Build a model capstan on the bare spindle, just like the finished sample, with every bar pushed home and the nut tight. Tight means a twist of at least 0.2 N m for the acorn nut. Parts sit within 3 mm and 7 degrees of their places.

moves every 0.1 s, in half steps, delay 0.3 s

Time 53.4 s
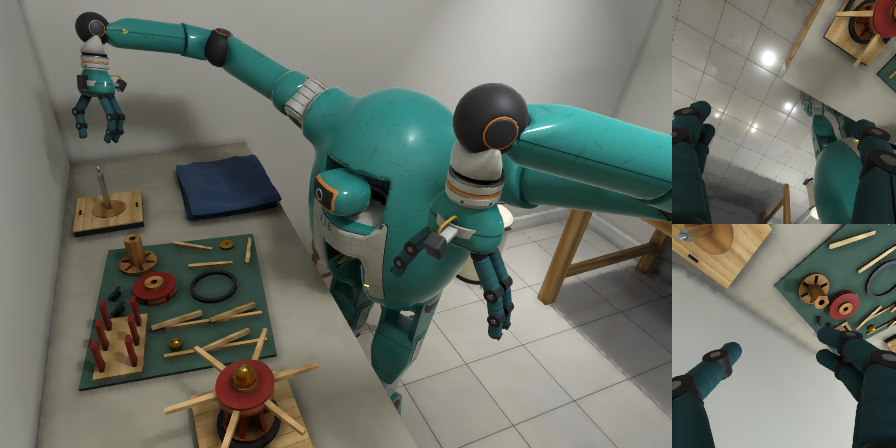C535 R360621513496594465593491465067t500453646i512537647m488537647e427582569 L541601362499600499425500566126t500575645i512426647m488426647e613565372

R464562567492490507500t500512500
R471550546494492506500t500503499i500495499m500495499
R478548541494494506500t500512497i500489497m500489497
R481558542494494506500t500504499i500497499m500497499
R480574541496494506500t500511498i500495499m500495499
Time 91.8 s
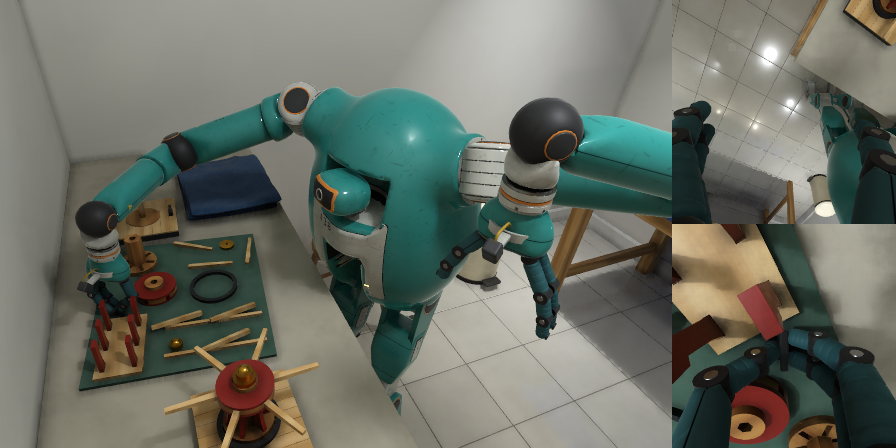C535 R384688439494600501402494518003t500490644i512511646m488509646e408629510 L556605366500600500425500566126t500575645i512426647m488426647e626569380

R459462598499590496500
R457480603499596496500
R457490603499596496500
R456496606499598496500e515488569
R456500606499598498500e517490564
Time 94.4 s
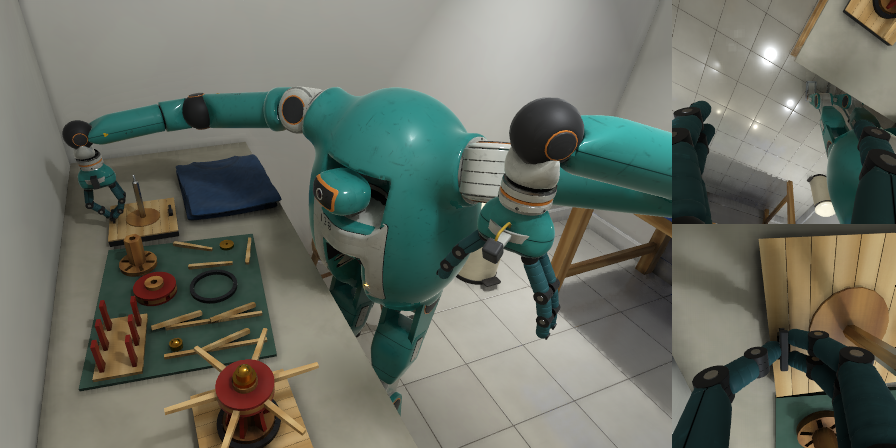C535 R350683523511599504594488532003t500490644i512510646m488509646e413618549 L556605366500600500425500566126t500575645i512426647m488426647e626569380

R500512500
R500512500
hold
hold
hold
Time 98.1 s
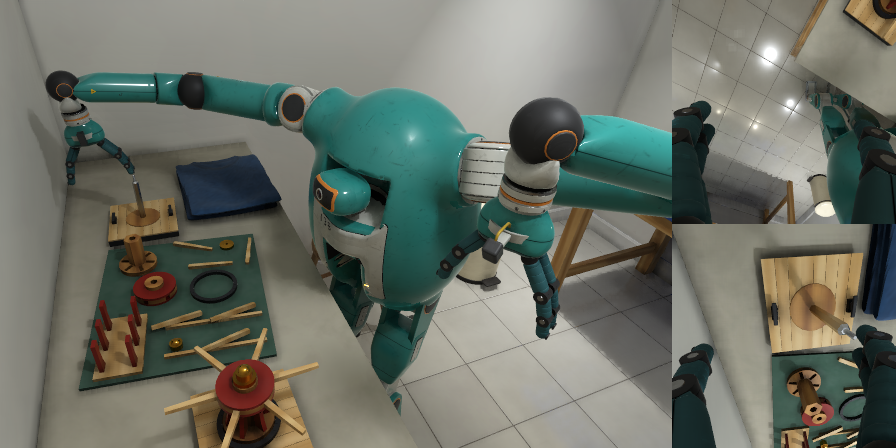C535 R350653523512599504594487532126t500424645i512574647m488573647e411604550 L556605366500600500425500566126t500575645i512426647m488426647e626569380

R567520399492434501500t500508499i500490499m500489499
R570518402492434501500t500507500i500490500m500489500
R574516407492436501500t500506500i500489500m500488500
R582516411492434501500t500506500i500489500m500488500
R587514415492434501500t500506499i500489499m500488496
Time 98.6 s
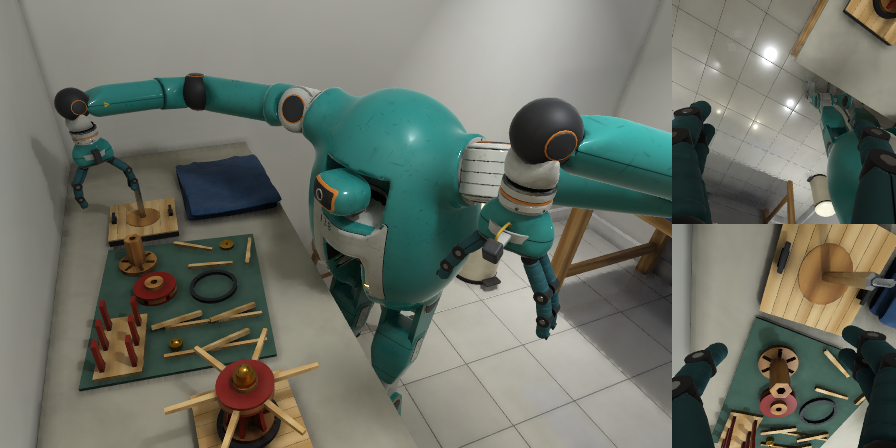C535 R363657502509600504570491571103t500439646i512559647m488558647e412605551 L556605366500600500425500566126t500575645i512426647m488426647e626570380

R589512421492434501500t500507500i500489495m500488492
R594514428494434502500t500508500i500488490m500487486
R598514433494434502500t500509498i500487485m500488487e494538470
R603512437494434502500t500509495i500489488m500490491e493534467
R605512443496434501500t500509491i500490492m500490496e488510466
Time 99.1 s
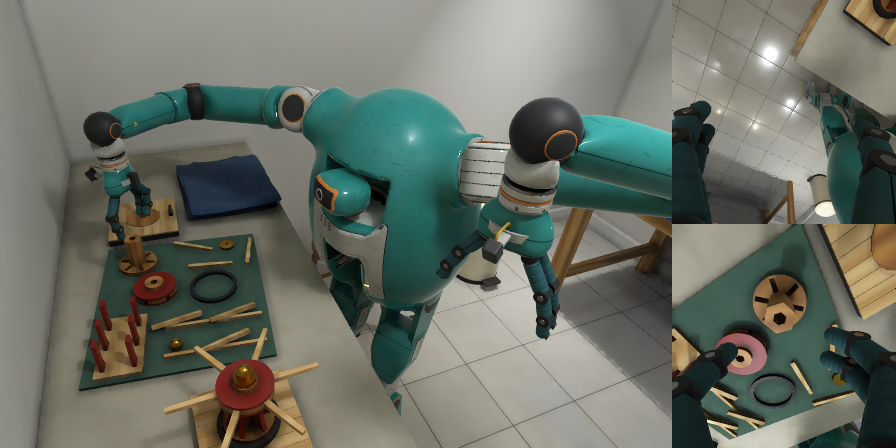C535 R387661479506600502514497599075t500449646i512542644m488539642e411611548 L556605366500600500425500566126t500575645i512426647m488426647e626569380

R608514451496436501500t500510488i500490497m500494499e488508458
R610516456496436501500t500511488i500494499m500495500
R610526463496436501500t500510492i500495500m500495500
R607540468496438501500t500508496i500495500m500495500e495528447
R599560475498444501500t500506499e500532449
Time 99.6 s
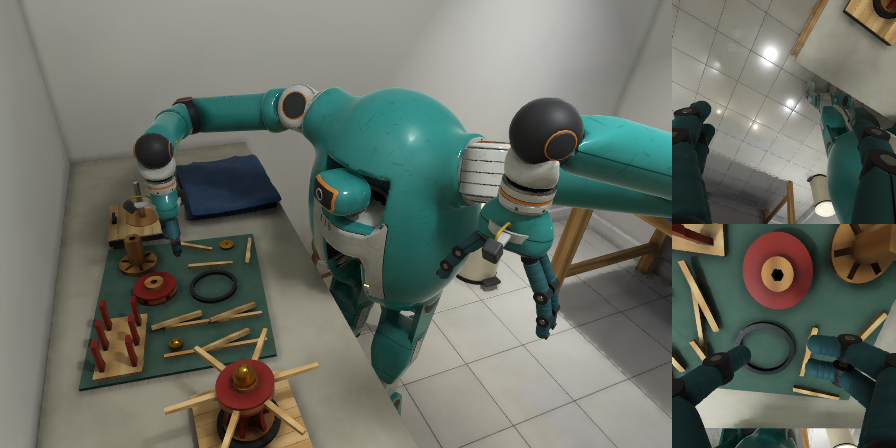C535 R416665464502600501453500588044t500464635i512525630m488525631e408617538 L556605366500600500425500566126t500575645i512426647m488426647e626569380

R578580482498456501500t500505500
R551598489498472501500t500503500i500501500m500501500
R528586497500486500500t500504499i500500499m500499499
R511540501500494500500t500503500i500499500m500499500
Rt500501500
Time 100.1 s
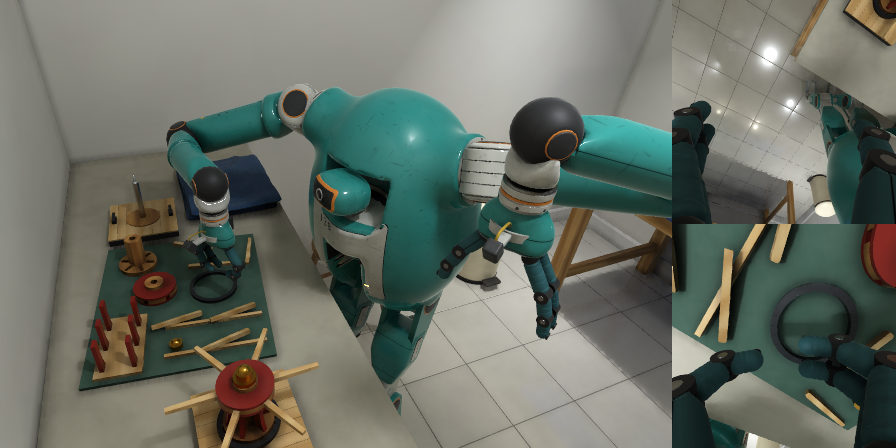C535 R441681456500600500416500554028t500475629i512520630m488520630e409628525 L556605366500600500425500566126t500575645i512426647m488426647e626569380

R500500500t500504499i500496499m500496499
Rt500501500i500500501m500499500
R497506499t500502500m500501500
R497518499m500502501
R497528499
R497528499
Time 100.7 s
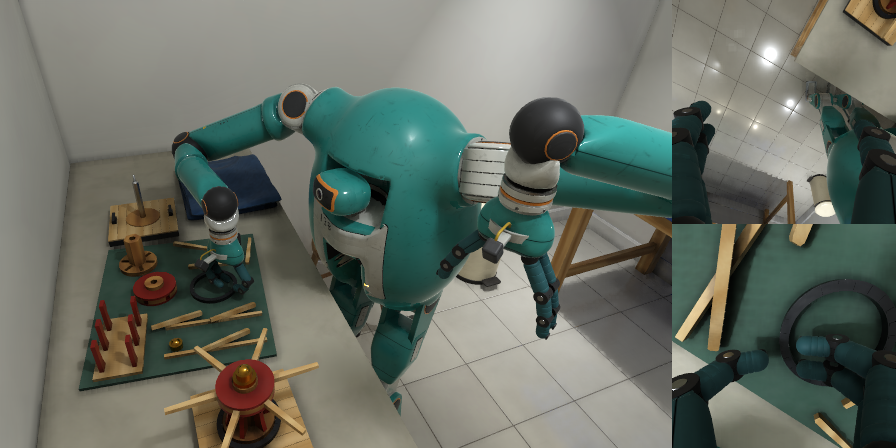C535 R444690456500600500413500550021t500479629i512518630m488517630e411634524 L556605366500600500425500566126t500575645i512426647m488426647e626569380

R500518500
R500508500
hold
hold
Rt500505500i500496500m500496500
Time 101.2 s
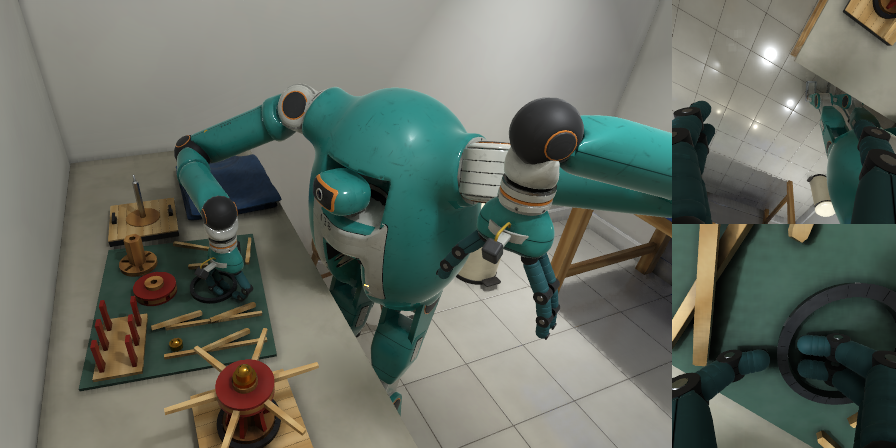C535 R443695456500600500413500550022t500480629i512519631m488519631e412637524 L556605366500600500425500566126t500575645i512426647m488426647e626569380

Ri500495500m500495500
Rt500505500i500495500
Rt500503500i500495500m500495500
Rt500503500i500495500m500495500
Ri500495500m500495500
Rt500503500i500495500m500495500
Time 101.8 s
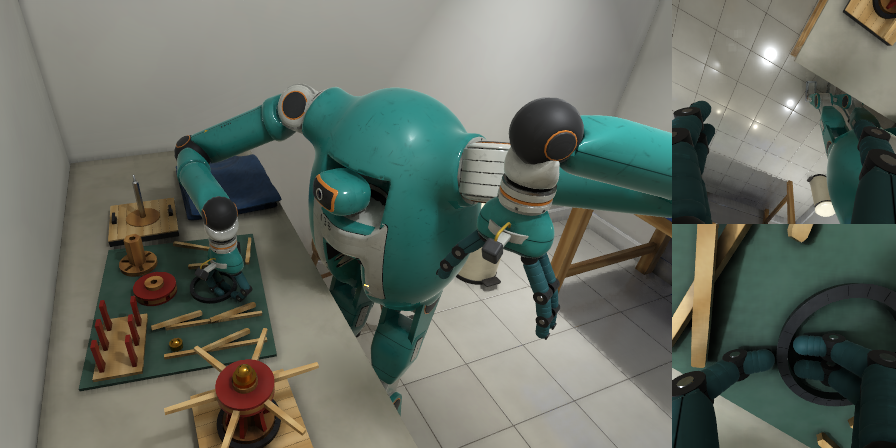C535 R443696456500600500413500550014t500484629i512515631m488515630e412637524 L556605366500600500425500566126t500575645i512426647m488426647e626569380

Rt500498500i500501500m500495500
Rt500501499i500499499m500499499
Rt500503497i500498498m500499498
Rt500506497i500496498m500498498
hold
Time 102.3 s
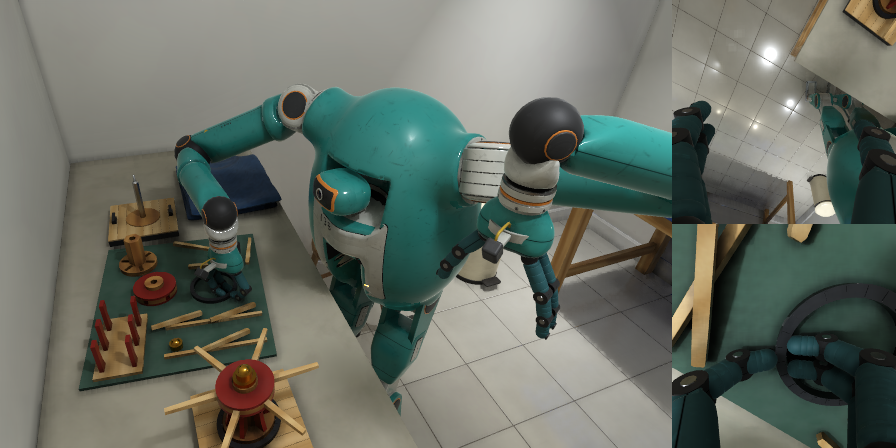C535 R443695456500600500413500550008t500485630i512511631m488509631e412637525 L556605366500600500425500566126t500575645i512426647m488426647e626569380

Ri500496499m500497499
hold
Ri500495498m500496498
hold
R500494500
R500488500
R500482500
R500472500
R500438500
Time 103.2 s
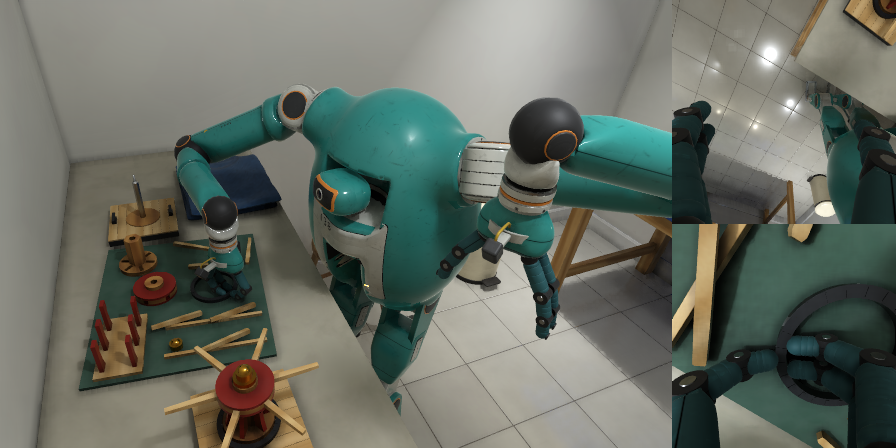C535 R443695456500600500413500550006t500487629i512510630m488510630e412636524 L556605366500600500425500566126t500575645i512426647m488426647e626569380

R500402500
R500386500
R498386501500502500500e472422480
R488390502500504500500e475412488
R473392503502508499500e482400502
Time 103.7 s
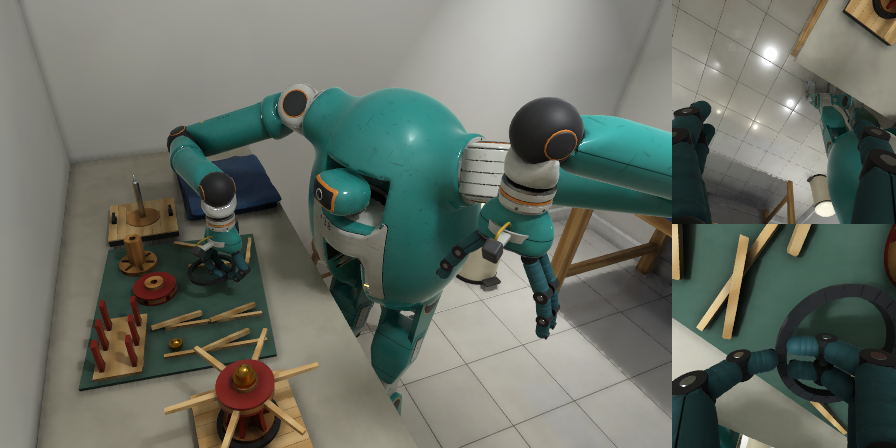C535 R443678456500600499414500550006t500487629i512510631m488510630e409630523 L556605366500600500425500566126t500575645i512426647m488426647e626569380

R453400505502516499500e490406520
R433412508502524499500
R414438514502530499500
R400458521500536500500
R394478530500538500500
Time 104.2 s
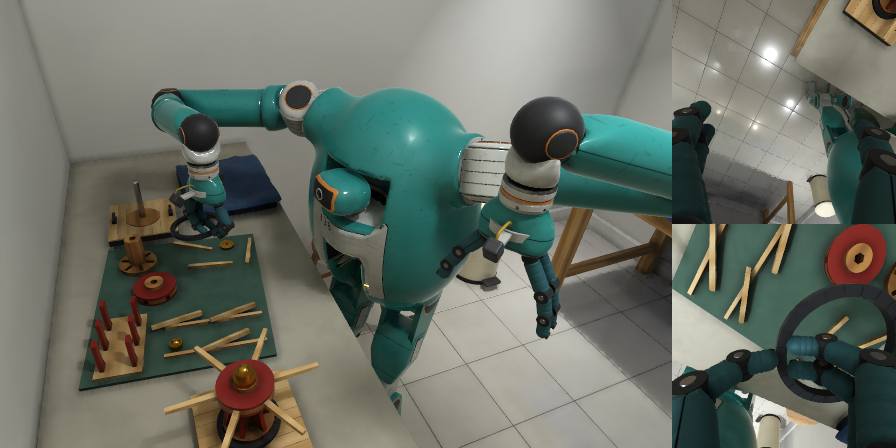C535 R435648457499600499419500558006t500487629i512510631m488510630e404606523 L556605366500600500425500566126t500575645i512426647m488426647e626569380

R392490537500540500500
R394498542500540500500
R398500547501538502500
R403500556501538502500
R407500563501540502500
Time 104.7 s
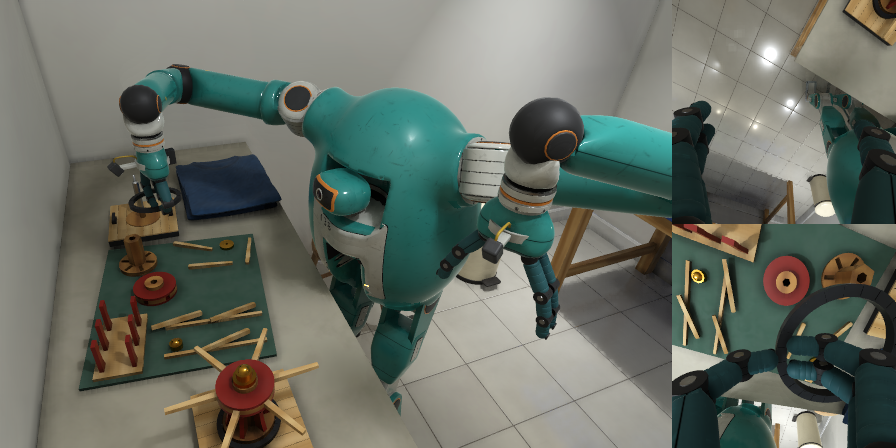C535 R407640464501600499444501583006t500487629i512510631m488510630e406596537 L556605366500600500425500566126t500575645i512426647m488426647e626570380

R413500574501540502500
R420500580500540500500
R428498586500540500500
R436504591503538501500
R447520592503536501500
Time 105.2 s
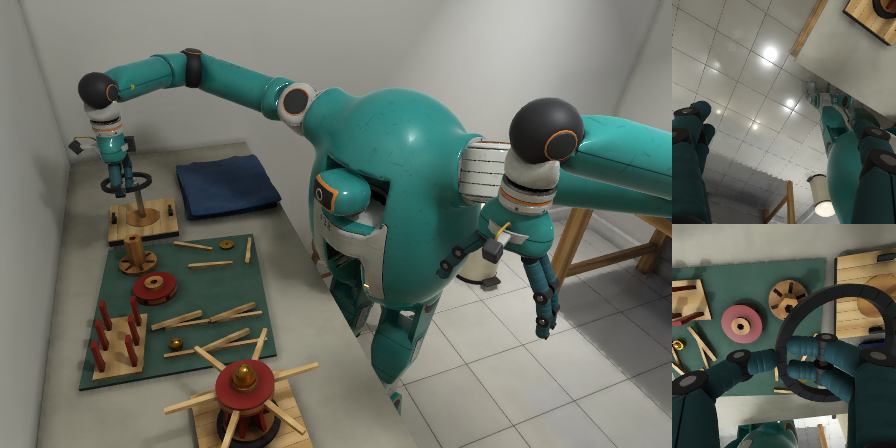C535 R381640482500600499479501598006t500487629i512510631m488510630e412589549 L556605366500600500425500566126t500575645i512426647m488426647e626570380

R458542588500534500500
R472572567500526500500
R484596539501516502500
R493610517
R498612505
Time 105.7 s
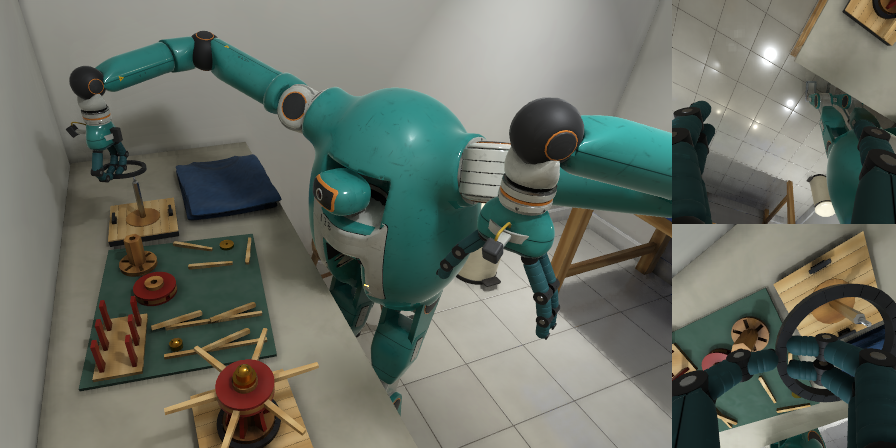C535 R366647506501600499514501599006t500487629i512510631m488510630e419581558 L556605366500600500425500566126t500575645i512426647m488426647e626570380

R500614500
R502606499
R502564499
R500520500
Rt500504499i500494497
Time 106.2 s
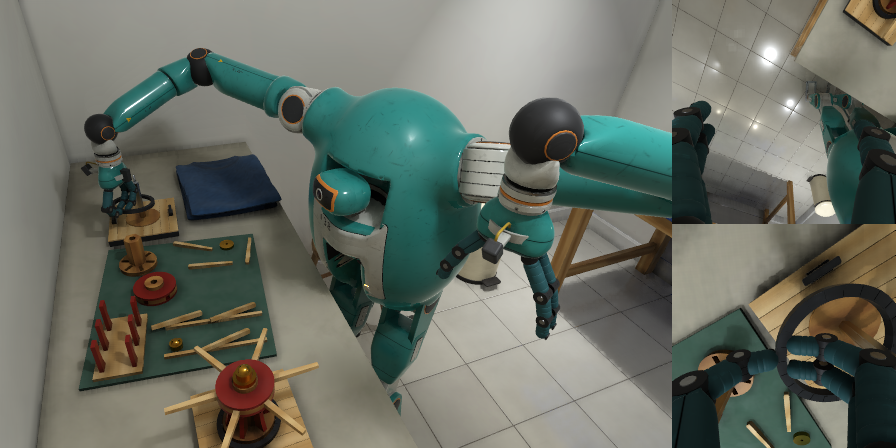C535 R364677510500600500518500598006t500487629i512510631m488510630e416591558 L556605366500600500425500566126t500575645i512426647m488426647e626570380

hold
R500502500
R500520500503502501500
R503536501
R502534499
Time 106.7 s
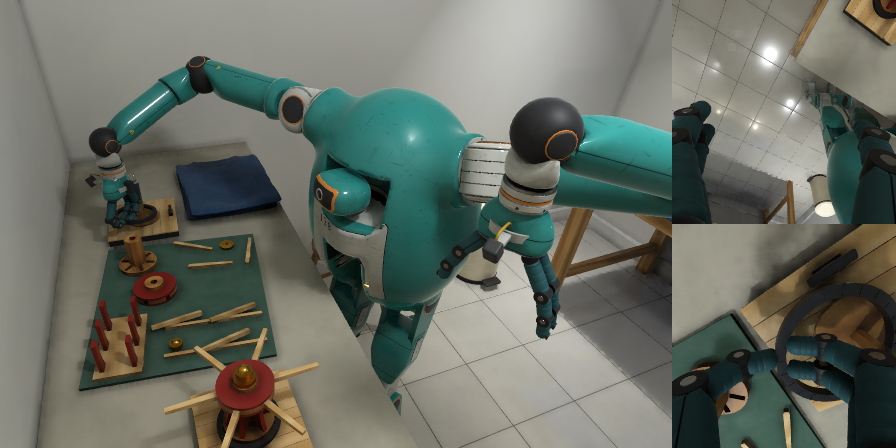C535 R365683510500600499518501598006t500486629i512510631m488510630e415596557 L556605366500600500425500566126t500575645i512426647m488426647e626569380

R500522500
R500510500
hold
R500500500
Rt500505497i500496497m500498499
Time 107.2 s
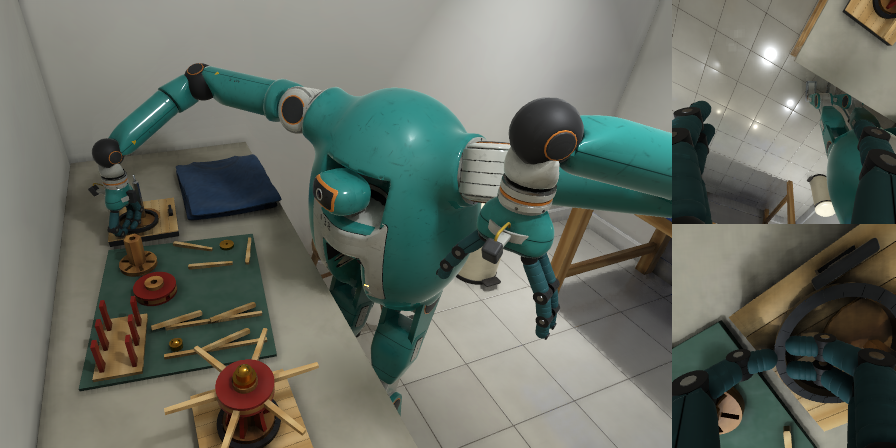C535 R365690510499600501519500598006t500486630i512509630m488509630e415600556 L556605366500600500425500566126t500575645i512426647m488426647e626569380

Rt500504498i500497498
R500500500t500501499i500499499m500499500
Rt500499500i500501500m500501500
Rt500498500i500502500m500502500
Rt500496500i500504500m500504500
Rt500495500i500505500m500505500
Rt500494499i500509500m500508500
Rt500496499i500507500m500507500
Rt500498499
Rm500503501
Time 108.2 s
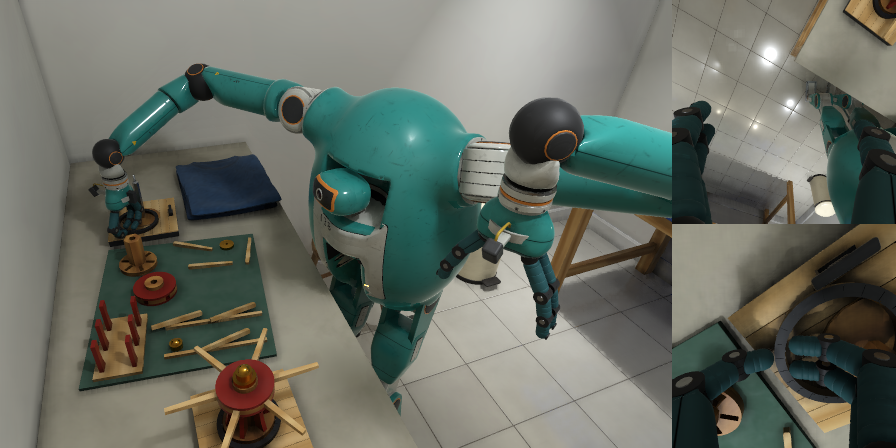C535 R365690510499600501519500598014t500482630i512513631m488513630e415600556 L556605366500600500425500566126t500575645i512426647m488426647e626569380

hold
Rt500501500
hold
R501498502
R501494504
R501482502
R500474500
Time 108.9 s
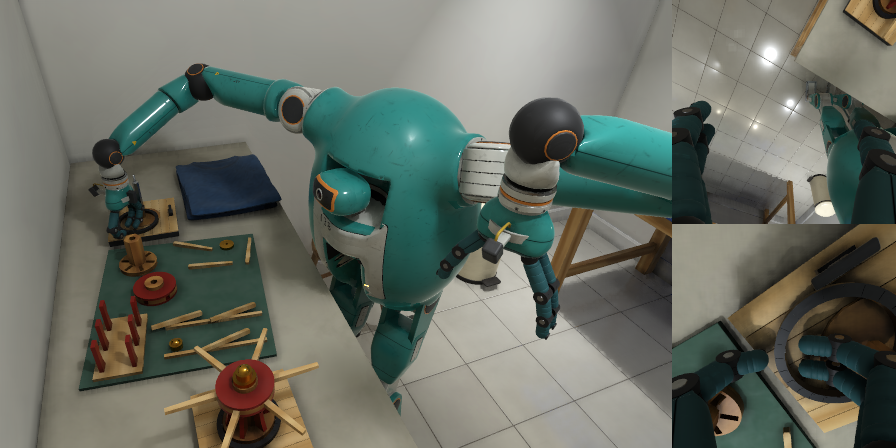C535 R365690510499600501519500598024t500479629i512520631m488520631e415600556 L556605366500600500425500566126t500575645i512426647m488426647e626569380

R500482500
R500494500
hold
hold
R494500470501498502500
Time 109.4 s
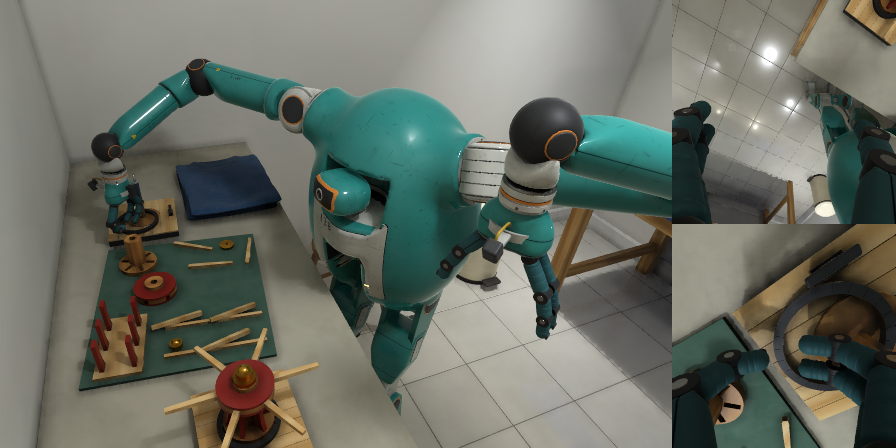C535 R365686511499600501519500598024t500479629i512520631m488520631e415597557 L556605366500600500425500566126t500575645i512426647m488426647e626569380

R488500439
R486502427
R488504432499500498500
R493520460
R498534488
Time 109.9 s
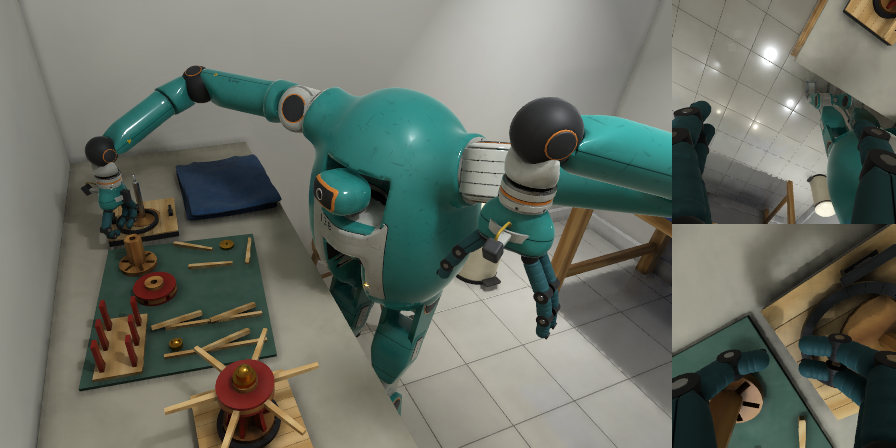C535 R363686502499600501518500598024t500479629i512520631m488520631e413601554 L556605367500600500425500566126t500575645i512426647m488426647e626569380

R501528502
R500510506
R504500518
R505498528
R505500534
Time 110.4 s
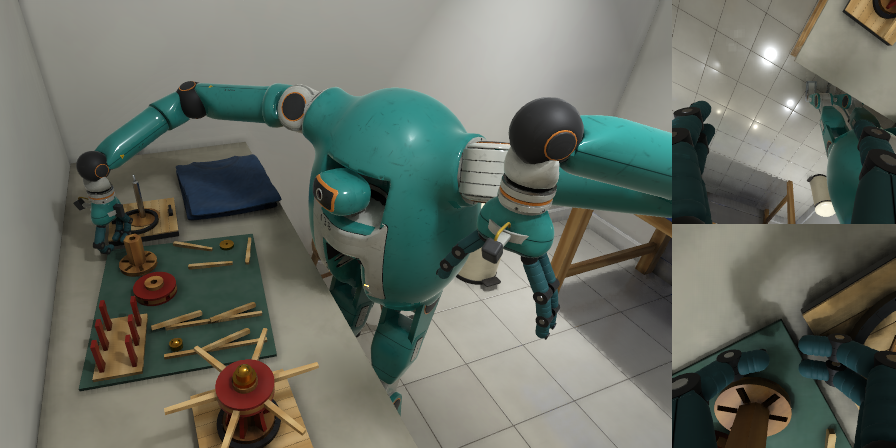C535 R362691495499600501518500598024t500479629i512520631m488520631e410609547 L556605367500600500425500566126t500575645i512426647m488426647e626570380

R505502534
R505500526
R503500516
R503500514
R502500512
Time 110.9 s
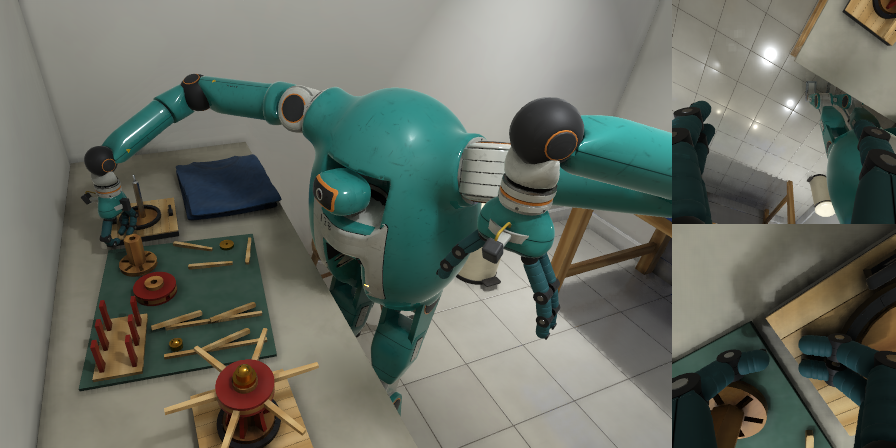C535 R363691503499600501518500598023t500479629i512520631m488520631e412606552 L556605366500600500425500566126t500575645i512426647m488426647e626569380

Rm500501500
R501502504m500502500
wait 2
Rm500503501
R501498502
R501470502
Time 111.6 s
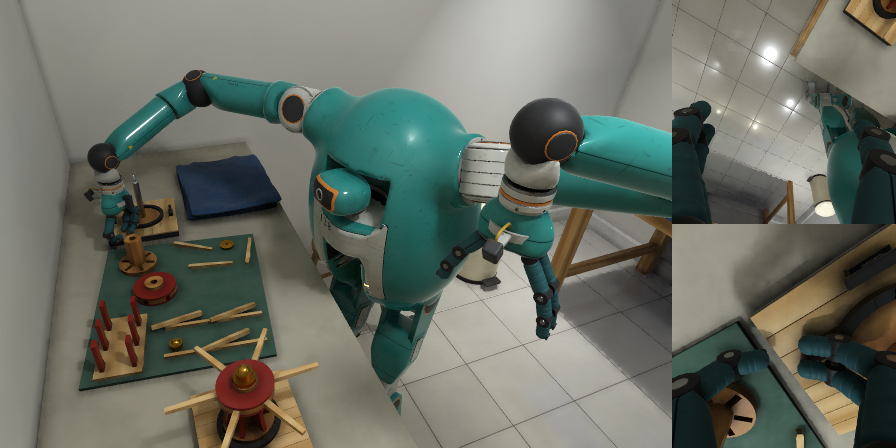C535 R364691505499600501518499598023t500479629i512520630m488519630e413604554 L556605366500600500425500566126t500575645i512426647m488426647e626569380

R500442500
R500454500m500499500
R499484498
hold
hold
hold
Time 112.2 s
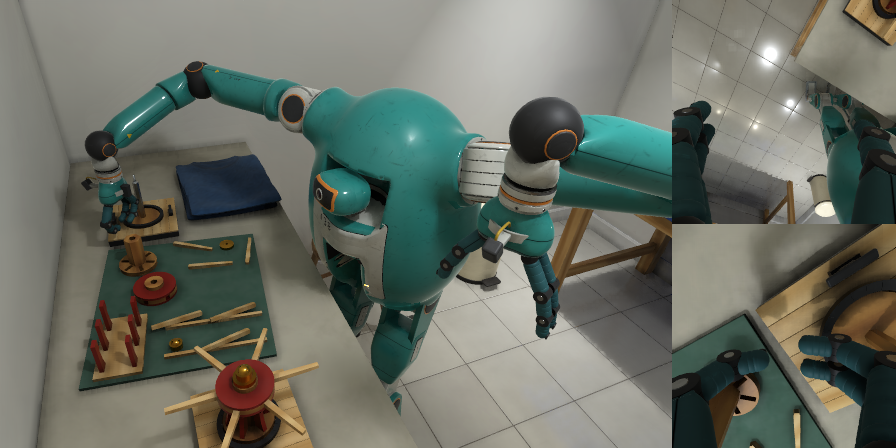C535 R364683506499600501518500598024t500479629i512520630m488521631e414599555 L556605366500600500425500566126t500575645i512426647m488426647e626569380

Rt500494506i500506506m500506506
Rt500479515i500523515m500522515
Rt500458517i500542517m500542517
Rt500454511i500547510m500547510
Rt500466503
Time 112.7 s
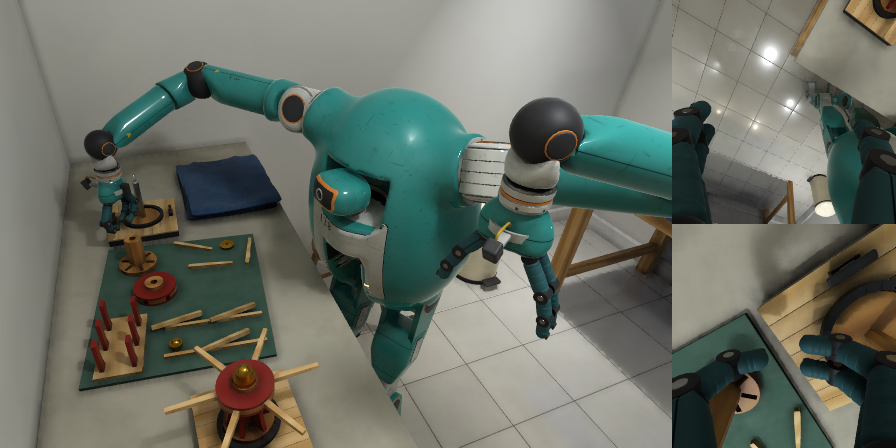C535 R364682506499600500518500598029t500477632i512522633m488523634e414599555 L556605366500600500425500566126t500575645i512426647m488426647e626569380

Rt500482498i500518498m500517498
Rt500493498i500506499
hold
R502494499t500504500i500496500m500497500
R504460494t500512500i500488500m500489500
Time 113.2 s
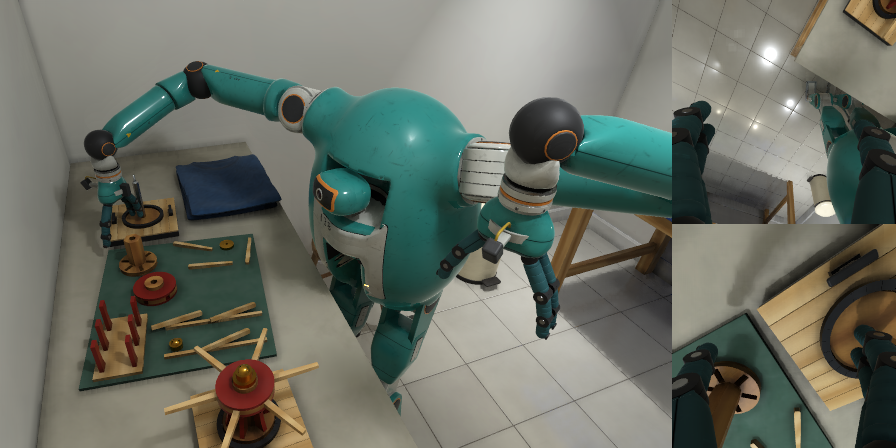C535 R364682506499600500518500598126t500427646i512573647m488573647e414599555 L556605366500600500425500566126t500575645i512426647m488426647e626569380

R508424487t500512500
R521418468500498500500t500510499i500490499m500490499
R533436449t500507499i500490499m500490499
R542464431502498499500t500505500i500489500m500490500
R548488423t500505500i500488500m500489500
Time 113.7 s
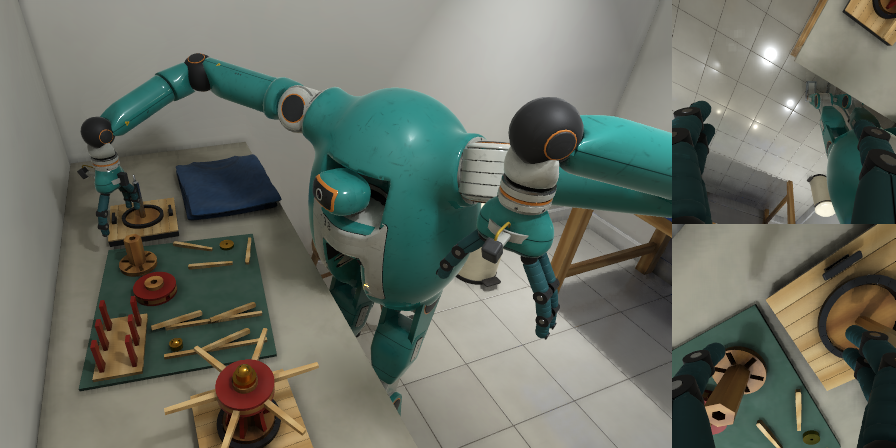C535 R365671503499600500518500598109t500437646i512563647m488563647e415594556 L556605367500600500425500566126t500575645i512426647m488426647e626569380

R546510423501498497500t500506500i500487500m500488500
R540524431t500507500i500488500m500489500
R526520457t500508500i500488500m500488500
Rt500508500i500495500m500489500
R502500499500500500500t500509500i500495500m500495500
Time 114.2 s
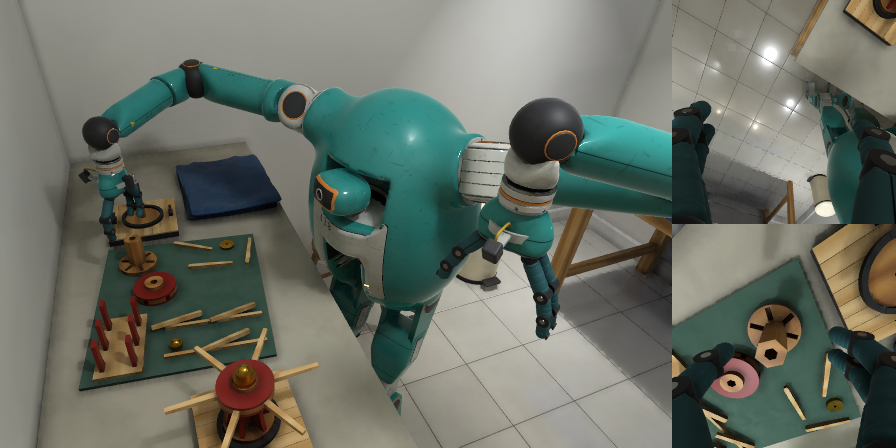C535 R377666484500600502516499599085t500445646i512546646m488548647e412597550 L556605366500600500425500566126t500575645i512426647m488426647e626569380

R501500502t500509500i500496500m500495500
Rt500509500
Rt500499500
Rt500502500i500495500m500495500
Rt500504500i500499500m500499500
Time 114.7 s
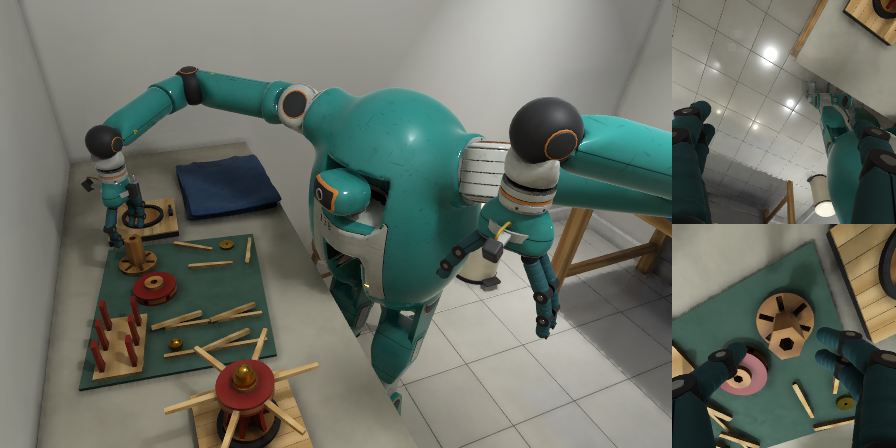C535 R379668481500600502515498599062t500457646i512537647m488537647e410600547 L556605367500600500425500566126t500575645i512426647m488426647e626569380

Ri500498500m500498500
Rt500501500i500501500m500502500
Rt500502500
hold
R500502500i500501500
R500512500
R499528503501498502500
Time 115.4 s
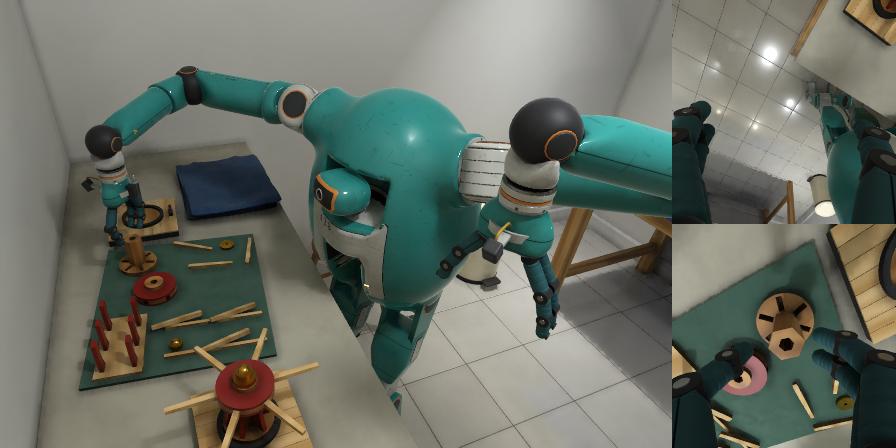C535 R379668481500600502515498599054t500463646i512534647m488535647e410600547 L556605366500600500425500566126t500575645i512426647m488426647e626569380

R499536503
R501532502
R500520500
hold
R500502500
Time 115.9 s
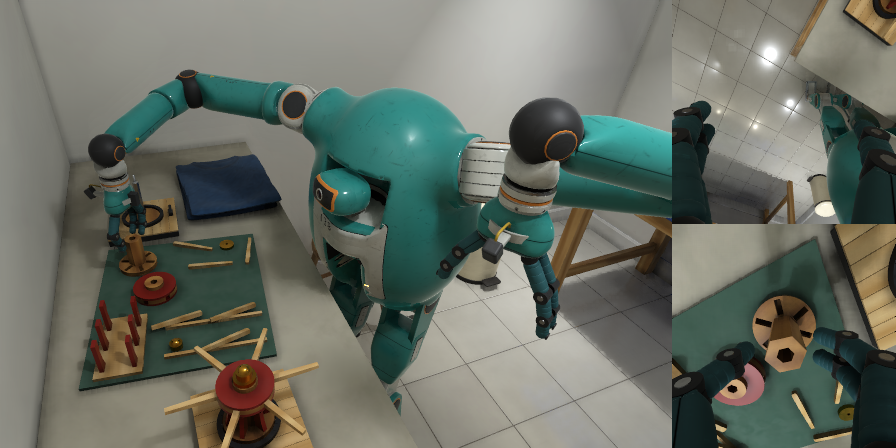C535 R379674481499600502515498599054t500464646i512535647m488535647e410602547 L556605366500600500425500566126t500575645i512426647m488426647e626570380

hold
Rt500502500i500498500m500498500
Rt500505500i500495500m500495500
Rt500505500
Rt500506500i500495500m500495500
Rt500506500i500495500m500495500
Rt500506500i500495500m500495500
Rt500506500i500495500m500494500
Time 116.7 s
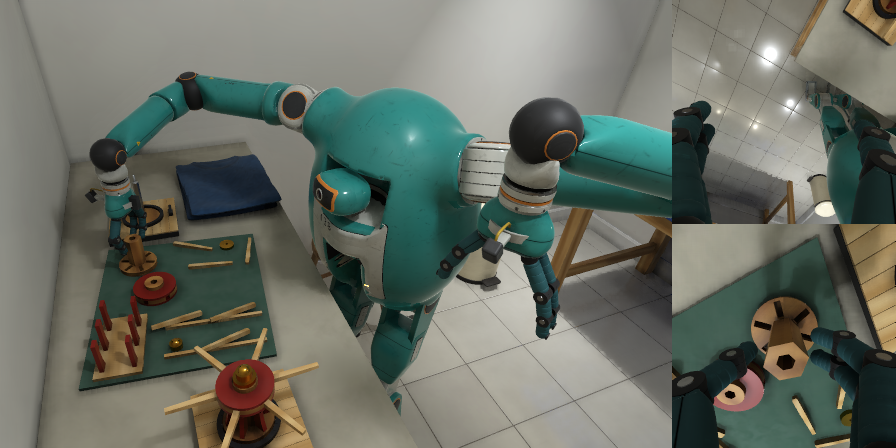C535 R379676481499600502515498599047t500467646i512531647m488532647e410604547 L556605366500600500425500566126t500575645i512426647m488426647e626569380

Rt500506500i500495500m500494500
Rt500506500i500495500m500494500
Rt500501500i500495500m500499500
Ri500495500
Ri500495500
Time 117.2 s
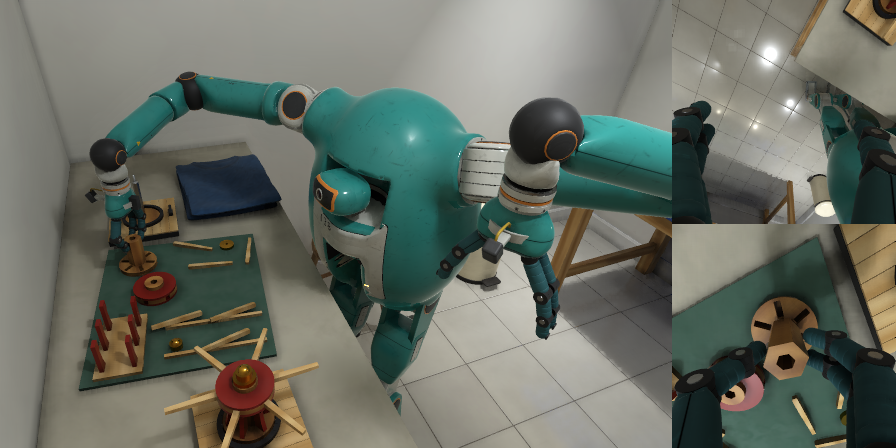C535 R379676481499600502515498599032t500476646i512525647m488525647e410604547 L556605366500600500425500566126t500575645i512426647m488426647e626569380

Ri500495500
Ri500495500
Rt500505498i500498499m500496499
Rt500511497i500495498m500492498
R500492500t500514495i500493497m500490497
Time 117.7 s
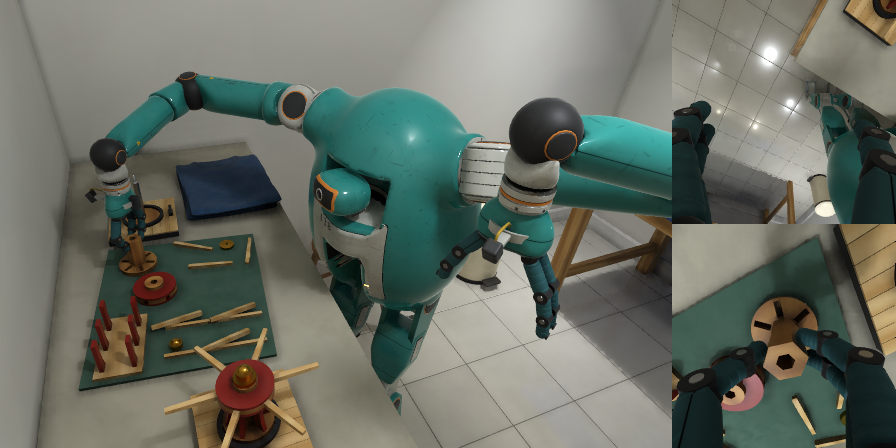C535 R379676481499600502515498599029t500476646i512518647m488525647e410604547 L556605366500600500425500566126t500575645i512426647m488426647e626569380

R500480500m500490497
R500448500t500512496i500492497m500489497
R500414500t500511497
R499394503t500512496i500491497m500488496
R499394509t500513496m500487496
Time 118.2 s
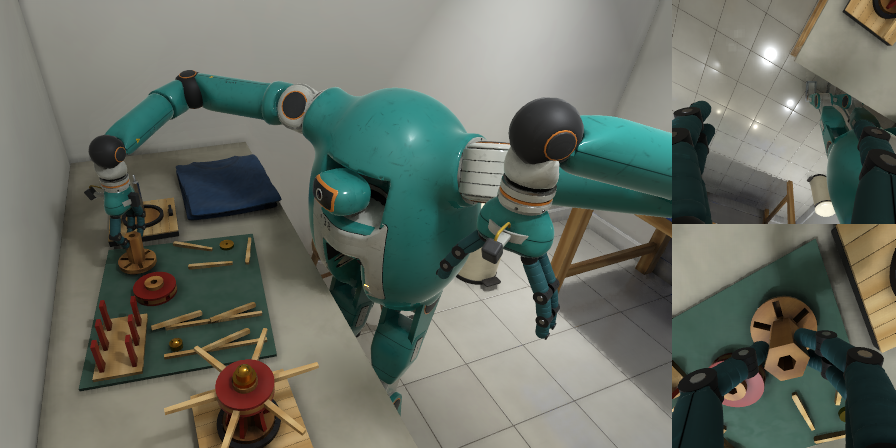C535 R379673481499600502515498599025t500479645i512517646m488524647e410603547 L556605366500600500425500566126t500575645i512426647m488426647e626570380

R494400521502502499500
R491404535500506500500
R487416555499508498500
R481432574499510498500
R477456588502512499500
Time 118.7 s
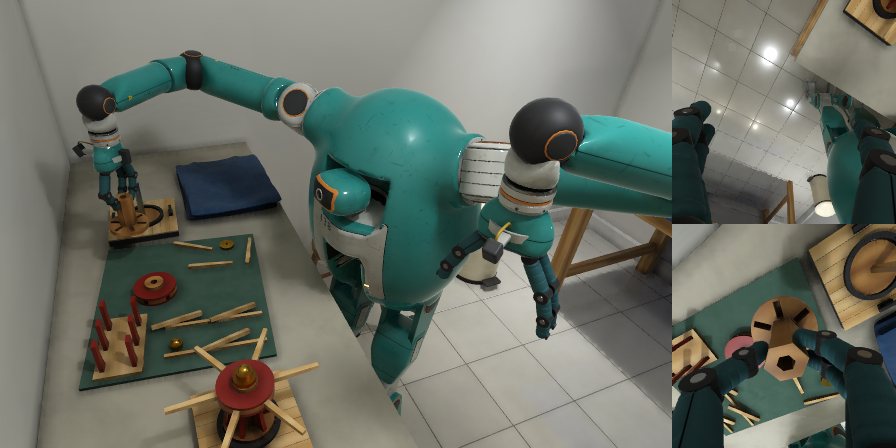C535 R378645484499600502516498599025t500478645i512517646m488524647e412591550 L556605366500600500425500566126t500575645i512426647m488426647e626569380

R476476597502512499500
R475492599499512498500
R473500602500514500500
R475512599500514500500e537460515
R477522594500512500500
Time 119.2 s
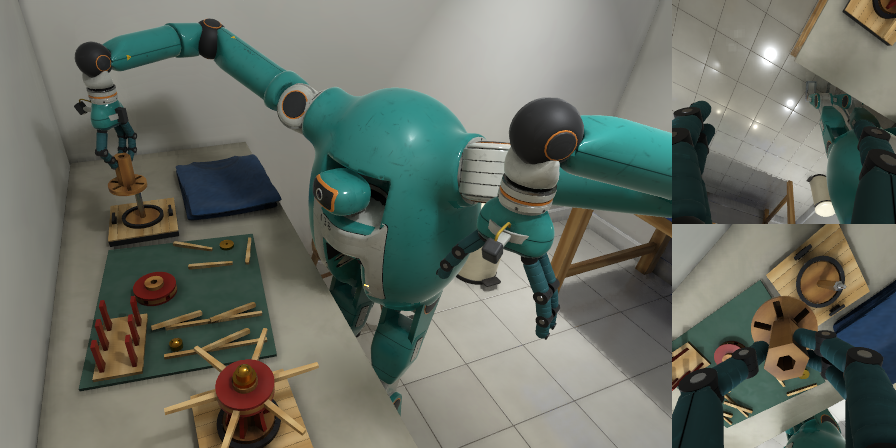C535 R373631507500600502526498596025t500478645i512517646m488524647e422574560 L556605366500600500425500566126t500575645i512426647m488426647e626569380

R482518565500508500500
R493506528502504499500
hold
hold
hold
